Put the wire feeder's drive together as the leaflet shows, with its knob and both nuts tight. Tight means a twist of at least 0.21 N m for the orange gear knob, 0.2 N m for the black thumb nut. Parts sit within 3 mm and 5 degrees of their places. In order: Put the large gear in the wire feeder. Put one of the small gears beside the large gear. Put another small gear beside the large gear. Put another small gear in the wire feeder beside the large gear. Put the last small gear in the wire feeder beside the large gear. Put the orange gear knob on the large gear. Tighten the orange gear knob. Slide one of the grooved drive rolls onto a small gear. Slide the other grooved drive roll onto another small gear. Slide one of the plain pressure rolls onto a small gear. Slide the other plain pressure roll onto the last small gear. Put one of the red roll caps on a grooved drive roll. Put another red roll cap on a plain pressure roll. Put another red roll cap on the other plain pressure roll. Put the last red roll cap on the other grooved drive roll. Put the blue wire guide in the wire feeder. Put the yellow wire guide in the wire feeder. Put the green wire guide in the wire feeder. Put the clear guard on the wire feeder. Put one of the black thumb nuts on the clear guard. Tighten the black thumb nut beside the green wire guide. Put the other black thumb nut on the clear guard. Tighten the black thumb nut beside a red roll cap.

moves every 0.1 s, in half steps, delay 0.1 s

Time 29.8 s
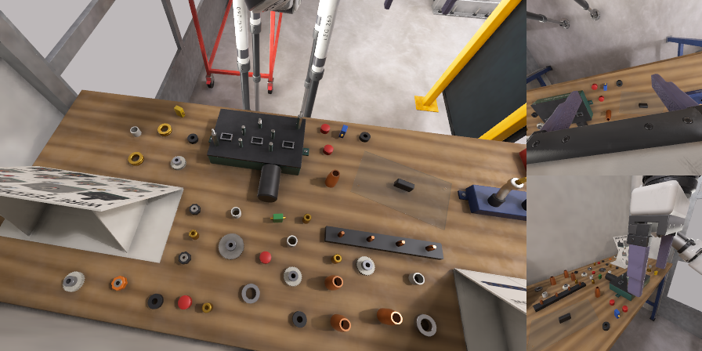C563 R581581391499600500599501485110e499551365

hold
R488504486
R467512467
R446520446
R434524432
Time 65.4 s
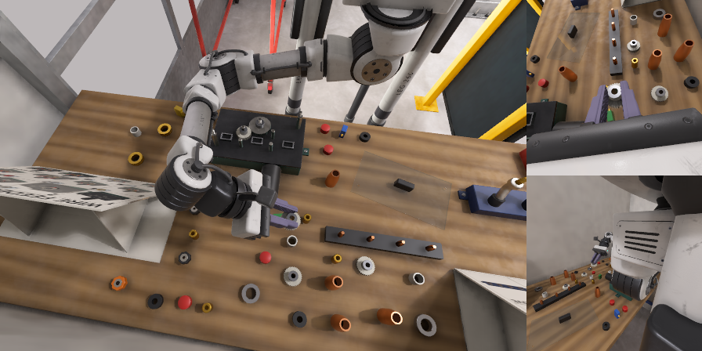C563 R516622289578563504505500400020e472610374

R541492545502432494500e499422448
R541492541500452500500e499428472
R539494537500470500500
R523496521
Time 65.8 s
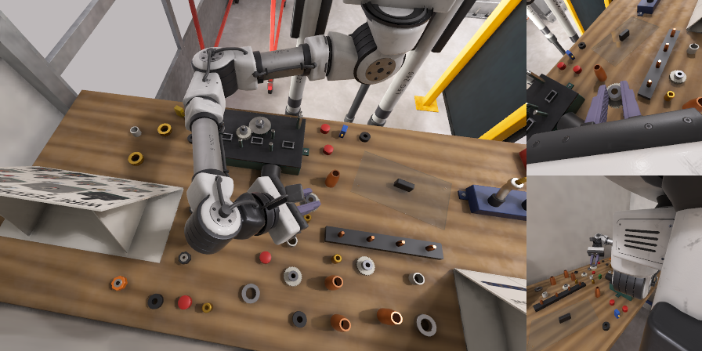C563 R525620298571556542551500414020e472597364

R506498506
R500500500502500500500
hold
R500500500500500500500 B499499500
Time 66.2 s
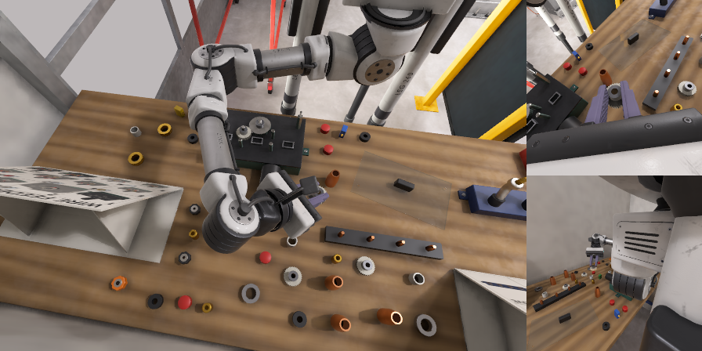C563 R528619301569556546556500417020e472596363

B494495500
B485487500
B475479500
B466471500
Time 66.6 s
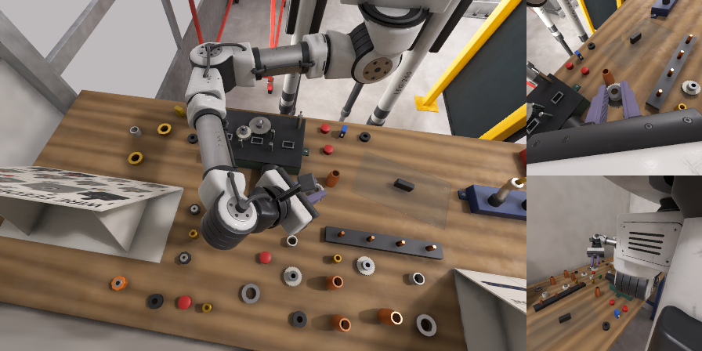C563 R526620306569556546556500417020e468596370

B460466500
B457464500
B457465500
B461467500
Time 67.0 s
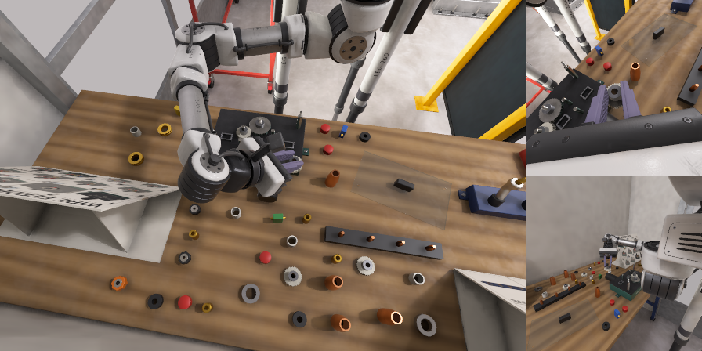C563 R514619325569556546556500417020e456596390

B467472500
B476479500
B486488500
hold
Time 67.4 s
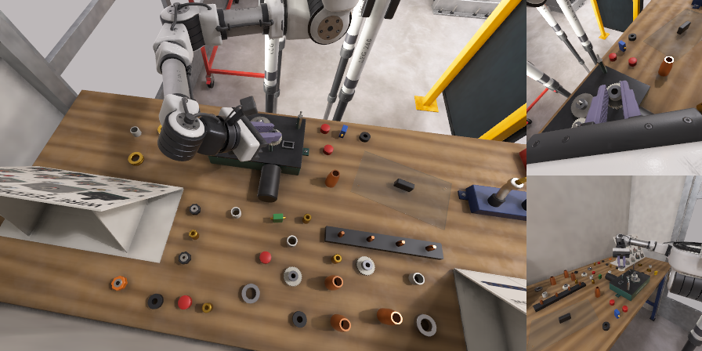C563 R505619340569556546556500417020e449596401

hold
hold
hold
hold
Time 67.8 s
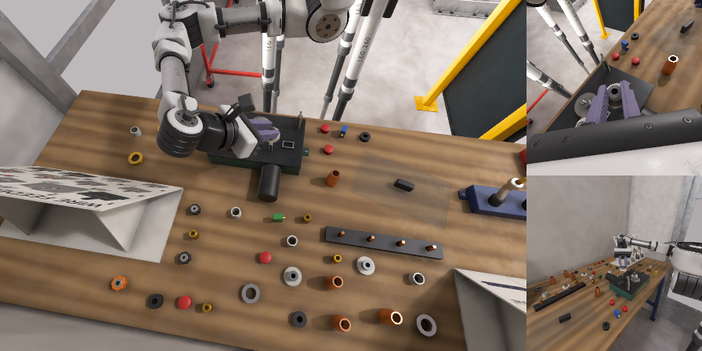C563 R505619340569556546556500417020e448596402

hold
hold
R500516500e498492502
R500530500e500480502
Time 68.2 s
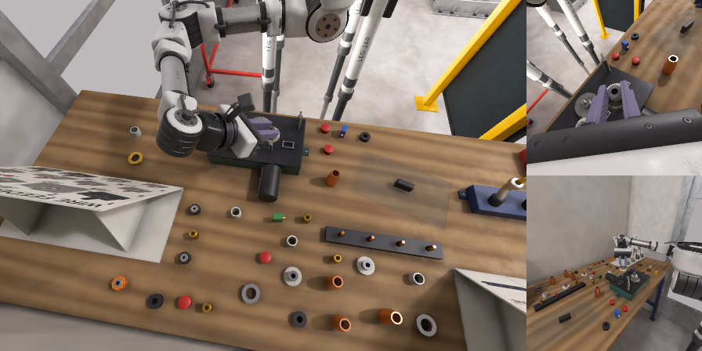C563 R505620340569556546556500417020e448596402

R500532502e498492504
R500528502e500506502
R500516502
R500506500
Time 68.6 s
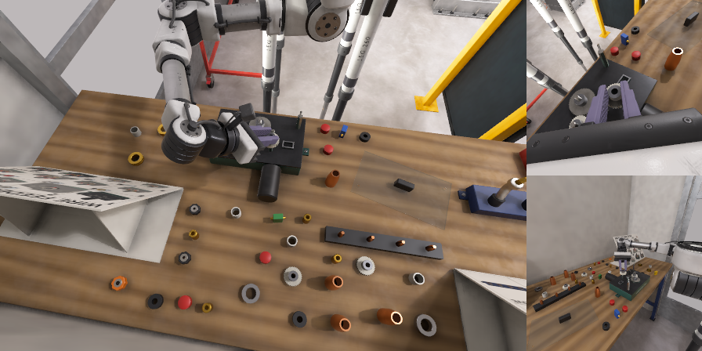C563 R505626341569556546556500417020e448595403

hold
hold
R500502500
R502506500
R502510498
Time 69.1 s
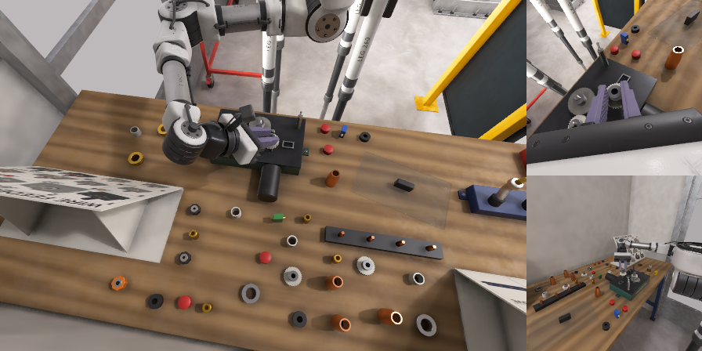C563 R505627341569556546556500417020e448596403

R500512498
R498512500
R500512500
R500510500
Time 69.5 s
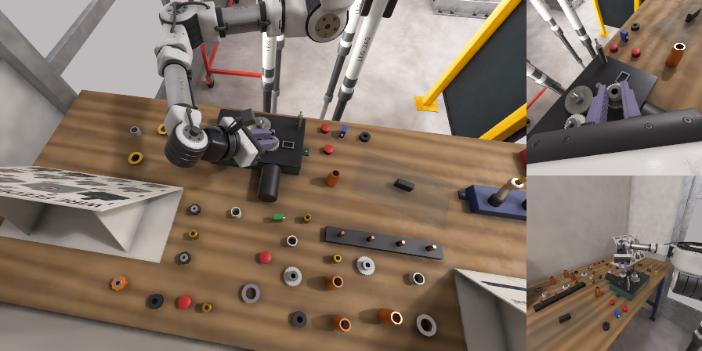C563 R505630341569556546556500417020e448597403

R500510500
R500510500
R500512500
R500512500
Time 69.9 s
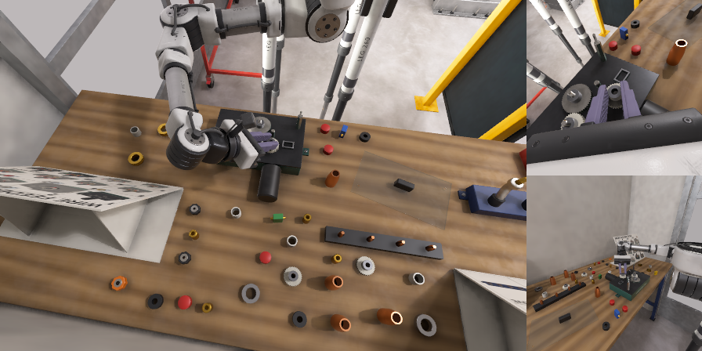C563 R505632341569556546556500417020e448599403

R500510500
R500510500
R500512500
R500512500
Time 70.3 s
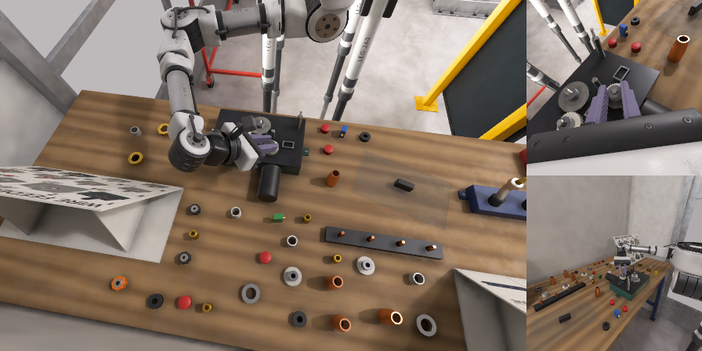C563 R505634341569556546556500417020e448600403

R498510500
R498508500
hold
hold
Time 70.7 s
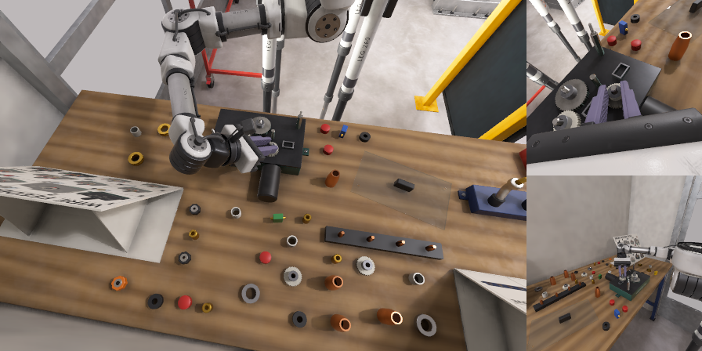C563 R505636341569556546556500417020e448601403

R500500500
hold
hold
hold
R500500500500500500510
R500500500500500500509
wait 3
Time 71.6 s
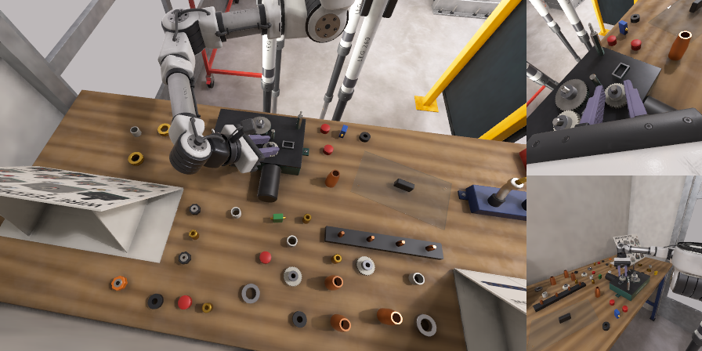C563 R505636341569556546556500417029e448601403

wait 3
R502476494
R503456482498502502513
R511464448492512514500
R518484413487522524500e509454456
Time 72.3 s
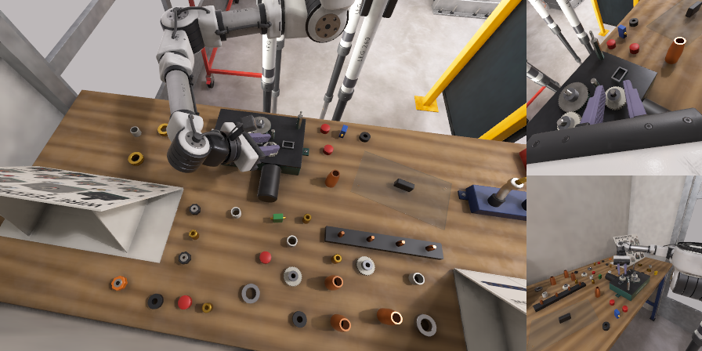C563 R505630338569558544554500416029e449597400

R519502393483528533500e513448450
R519512387481532539500
R517516385483534541500
R517518385485534540500
